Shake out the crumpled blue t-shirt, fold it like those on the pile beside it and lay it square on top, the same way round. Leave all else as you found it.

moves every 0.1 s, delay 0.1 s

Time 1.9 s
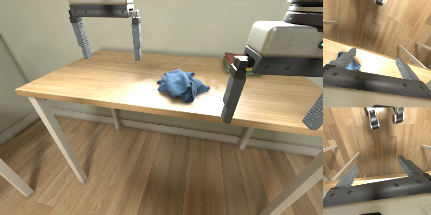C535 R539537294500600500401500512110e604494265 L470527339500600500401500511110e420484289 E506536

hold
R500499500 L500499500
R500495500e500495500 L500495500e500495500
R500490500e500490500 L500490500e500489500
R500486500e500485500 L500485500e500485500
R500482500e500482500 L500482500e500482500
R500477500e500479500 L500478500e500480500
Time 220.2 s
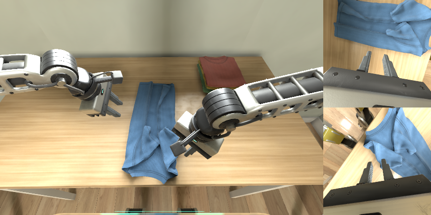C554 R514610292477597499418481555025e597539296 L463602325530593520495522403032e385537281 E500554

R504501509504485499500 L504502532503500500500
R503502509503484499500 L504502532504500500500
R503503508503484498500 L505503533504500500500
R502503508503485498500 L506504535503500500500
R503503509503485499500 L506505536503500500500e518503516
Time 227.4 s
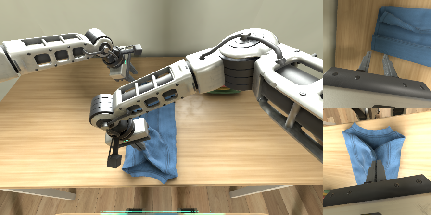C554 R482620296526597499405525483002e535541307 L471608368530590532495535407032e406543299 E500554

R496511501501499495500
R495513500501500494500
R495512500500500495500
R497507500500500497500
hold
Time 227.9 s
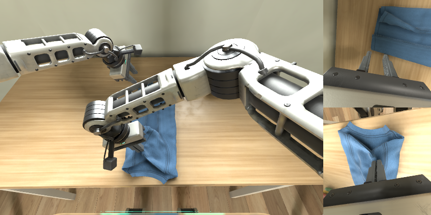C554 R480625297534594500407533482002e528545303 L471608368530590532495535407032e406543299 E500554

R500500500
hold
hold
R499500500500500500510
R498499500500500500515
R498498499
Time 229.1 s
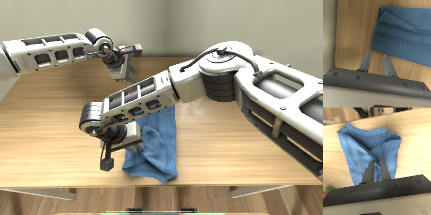C554 R479624296534594500407534483017e527544303 L471608368530590532495535407032e406543299 E500554

R498473505501505506500
R503470510502509510500
R506477513503512509500
R507486514504513507500
R508490515504514507500
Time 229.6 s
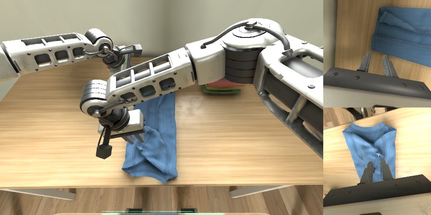C554 R480611301521598500402521498022e538536308 L471608368530590532495535407032e406543299 E500554

R510491516504514507504
R512492517504514506500
R512493518503514506505
R513493520503515506500
R514494521504515507500
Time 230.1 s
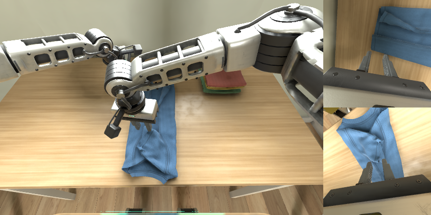C554 R485607309510599503403510523027e549534310 L471608368530590532495535407032e406543299 E500554

R514495520504514507500
R514496521504514506503
R514497522504514506500
R513497522504514506500
R513497522504514506500
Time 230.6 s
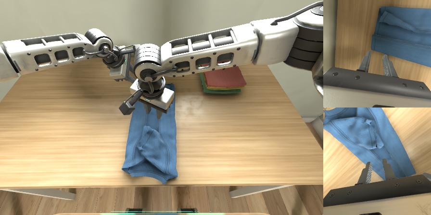C554 R494604322498600510414494551030e566532309 L471608368530590532495535407032e406543299 E500554

R512498523504514506503
R511499523503514507500
R510500523503514507500
R510501523502514508500
R509501523501514508500
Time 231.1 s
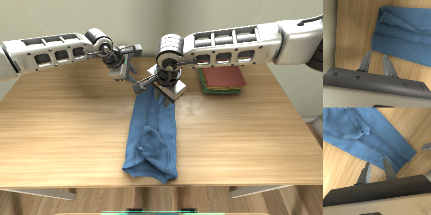C554 R500603335489598517433480572033e575534307 L471608368530590532495535407032e406543299 E500554

R509502523501513508500
R508503524501513508500
R508504524501514508500
R508505525501514508500
R508505526501514508500e505506497
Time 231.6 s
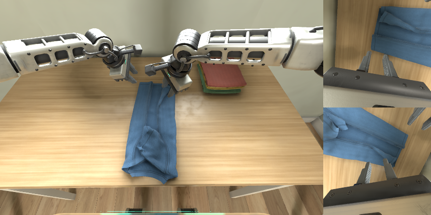C554 R504605347481596522455471585033e579537305 L471608368530590532495535407032e406543299 E500554

R508506526501514508500e503505498
R507507526500514508500
R507508527500514509500
R506509527501513509500
R507509526501513508500
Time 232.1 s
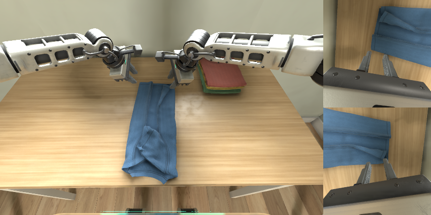C554 R509609363472591530488466593033e580543304 L471608368530590532495535407032e406543299 E500554

R505507522501511506500
R504505516501508504500
R502503508501504502500
hold
hold
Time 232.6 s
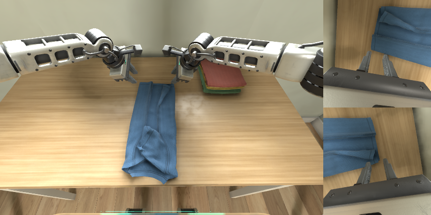C554 R511612371469588535505464593033e579545304 L471608368530590532495535407032e406543299 E500554

R499500500500500500500
R500500500
R500501500 L500501500
R500505500e500505500 L500506500e500506500
R500513500e500513500 L500514500e500514500
R500520500e500519500 L500520500e500520500
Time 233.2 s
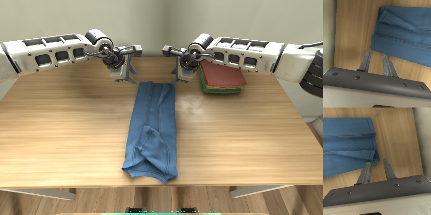C554 R511612371469588536505464593033e579546304 L471609368530590532495535407032e406543299 E500554

R500522500e500521500 L500522501e500521500
R500520500e501520500 L500519500e500520500
R500513500e501514500 L500512500e499514500
hold
hold
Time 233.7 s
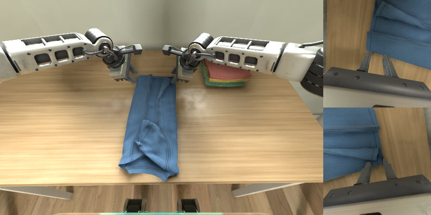C554 R511612371469588536505464593033e579545304 L471608368530590532495535407032e406542299 E500554

hold
hold
hold
R499500501498502501500 L501501502498498499500
R499500502496505502500 L502501505496495498500
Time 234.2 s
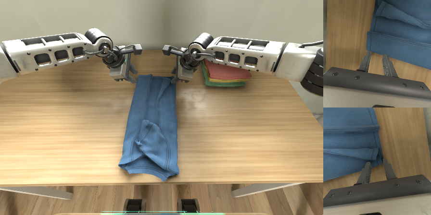C554 R511612372469588535506465594033e578545304 L471608368531590532496534406032e407543299 E500554

R498501504493508502500 L503501509493492497500
R498501505491510503500 L504502511491490497500
R498500505491511503500 L505503511491489497500
R499500506491511503497 L505504511491489496497
R498500506491511503500 L504505512490489496500
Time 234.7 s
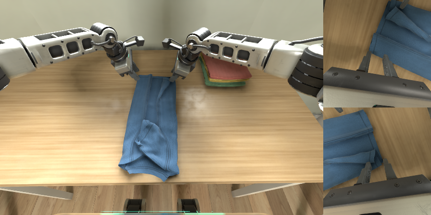C554 R510612374470592526525481595031e572546306 L473609374531592523516519403029e416544303 E500554

R498502506491511503500 L503507512491489497500
R499504506491511503500 L504508512492489497500
R500506507492510503500 L504511511492490497500
R500511506494508503500 L503514509494493498500
R500514503495505502500 L502515506496496499500
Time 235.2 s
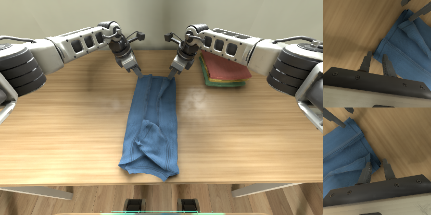C554 R509615377468593518543498590030e562548307 L475615380533593514534502406029e431547307 E500554

R499509501 L501510503
L500503501500499500500
hold
hold
hold
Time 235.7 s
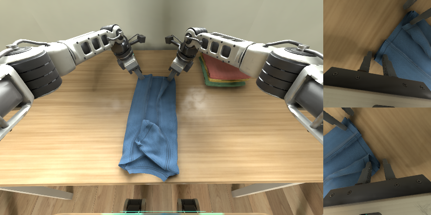C554 R509617378468593516545500589030e560549307 L476617380534593513536500407029e435548307 E500554

hold
R500501501 L500501500
R500502501 L501502501
L501503501
R500503500 L501504500
hold
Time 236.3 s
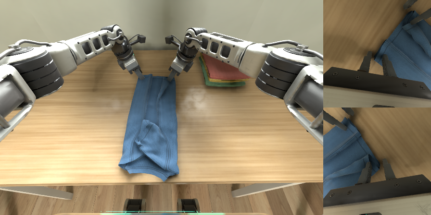C554 R509617378468593516545500589030e559549307 L476618381533593513536500407029e436549307 E500554

hold
R499503500500501500494 L501504500500500500494
hold
R499504499500500500488 L501503499500500500494
R499504499 L501504499
R500504499500500500493 L501504499500500500493
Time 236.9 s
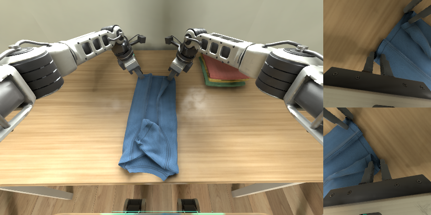C554 R509618378468593516546500589018e560549307 L476618380534593513536500407017e435549307 E500554

R499504499 L501504498
R500504499500500499496 L501504499500500500497
R499504498 L501504498
R500504498500500500495
L501505498500501501495
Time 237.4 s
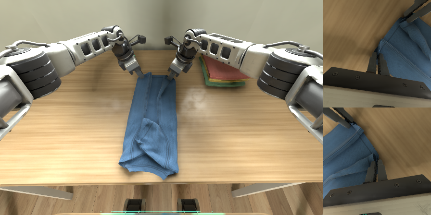C554 R508618377468593517546500589006e560549307 L476618380534593513536500407006e434549307 E500554

R500504499
hold
hold
R499505499
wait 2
R500495493499497499500 L500494493499503500500
R501485486499495499500 L499484487499505500500
